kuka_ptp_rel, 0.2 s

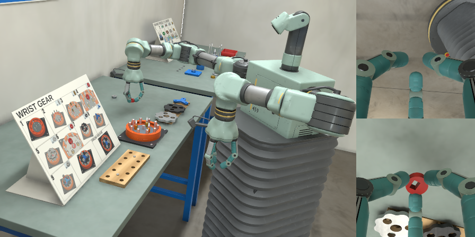R joints 84 82 -78 93 -130 118 -66, 402 -555 76, 0 0 -100, -80 -59 0, 22, tips 0 -17 146, 17 10 146, -17 10 145. L joints 114 40 -103 120 -104 100 -53, 409 165 141, 0 0 -100, -16 -99 0, 21, tips 0 18 146, 16 -9 147, -16 -9 147. Torso joints 314. Base. Camera 1001 924 676, -46 -80 -39, -88 46 11

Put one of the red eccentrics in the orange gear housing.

R: PTP_REL {A1 -0.34, A2 -2.51, A3 0.71, A4 5.53, A5 -0.47, A6 1.37, A7 5.78}
R: GRIP(7.1)
L: GRIP(20.9)
